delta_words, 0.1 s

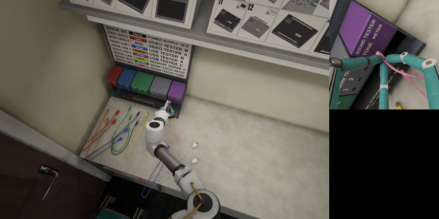R 31 941 520, 24 59 77, -17 81 -56, 5, tips 0 -9 199, 8 5 199, -7 4 200. Base. Camera 1097, 1 88 47, 100 -1 0

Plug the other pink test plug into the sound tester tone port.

R right 1 up 1 away 1 tipleft 1 close 5t500504500i496498500m505497500 B500500500
